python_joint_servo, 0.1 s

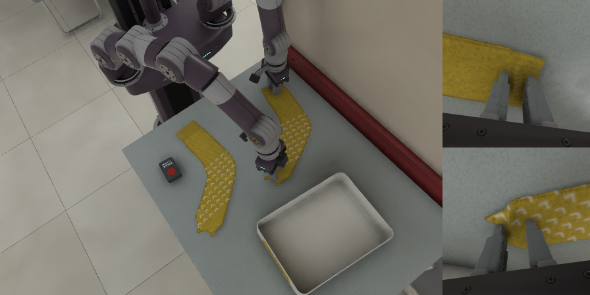R joints -20 62 1 62 2 43 -7, 608 14 17, 19 9 -98, -43 90 0, 28. L joints 3 24 16 124 0 15 80, 359 207 14, 0 0 -100, -99 12 0, 23. Torso joints 624. Base. Camera 919 -272 1015, -43 18 -89, 57 82 -11
right.servo_j([-0.346, 1.075, 0.026, 1.084, 0.032, 0.747, -0.123])
right.gripper.move(0.028)
left.servo_j([0.058, 0.420, 0.286, 2.167, -0.005, 0.270, 1.397])
left.gripper.move(0.023)
torso.move(0.624)
base.move(0.000, 0.000, 0.000)

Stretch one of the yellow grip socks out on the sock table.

right.servo_j([-0.358, 1.075, 0.029, 1.087, 0.029, 0.741, -0.110])
right.gripper.move(0.018)
left.servo_j([0.056, 0.439, 0.285, 2.147, -0.003, 0.274, 1.398])
left.gripper.move(0.013)
